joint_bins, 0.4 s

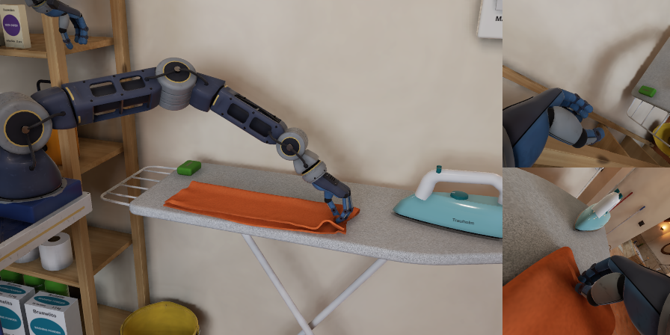R joints 34 79 -51 63 53 21 10, 548 -767 898, 0 -7 -100, 0 -100 7, 0, tips 15 39 102, 18 51 105, 5 48 104, -11 45 102. L joints -48 -18 -6 126 138 -37 -123, 519 -54 1295, 17 -3 -99, -97 18 -17, 30, tips 13 -18 104, 18 -60 105, 3 -61 105, -11 -61 103. Torso joints 629. Camera -602 -962 1465, 88 32 -36, 35 -94 0

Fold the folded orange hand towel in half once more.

119 108 129 149 124 128 121 0 128 128 128 128 128 128 128 128 128 128 128 128 128 128 128 128 128 128 128 94 128 128 128 128 128 128 128 128 128 128 128 128 128
